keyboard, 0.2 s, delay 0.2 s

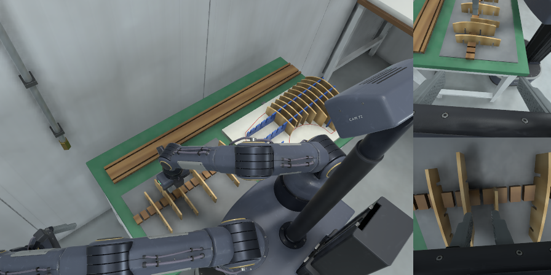R -62 1103 516, 0 100 0, 79 0 61, 28. L -322 980 269, 61 64 46, 61 0 -79, 110. Base. Camera 1191, 5 83 56, 100 -5 0

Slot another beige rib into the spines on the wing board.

R> a3 f23 s4 z5
